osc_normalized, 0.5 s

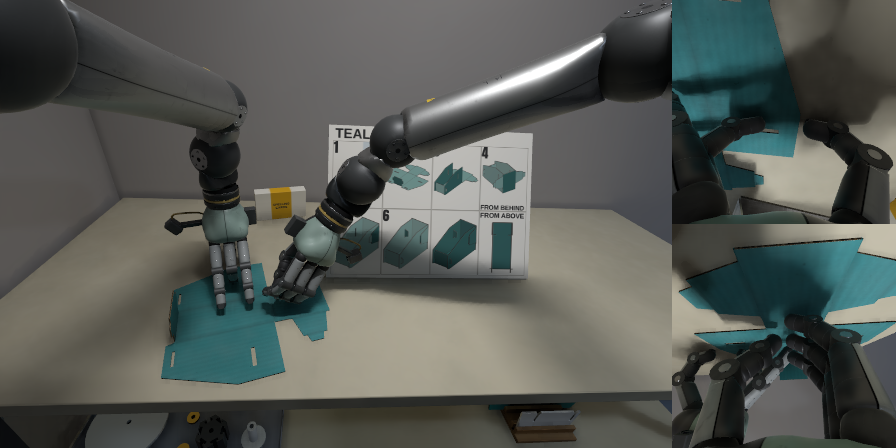R 557 94 32, -2 58 -82, -100 -4 0, 3, tips 0 -11 145, 23 10 146, 0 10 147, -23 10 147. L 653 173 7, -5 0 -100, 100 3 -5, 36, tips 0 28 129, 23 -102 130, 0 -26 131, -23 -103 129. Base. Camera 149 141 409, 81 -28 -52, -30 -95 6

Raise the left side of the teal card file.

[0.000, 0.000, 0.000, 0.000, 0.000, 0.000, 0.95, 0.000, 0.000, 0.000, 0.000, -0.002, 0.007, 0.000, 0.000, 0.000, 0.000, 0.000, 0.000, -0.004, 0.009, -0.018, 0.000, 0.000, 0.000, 0.43, 0.000, 0.000, 0.000, 0.000, 0.000, 0.000, 0.000, 0.000, 0.000, 0.000, 0.000, 0.000, 0.000, 0.000, 0.000]
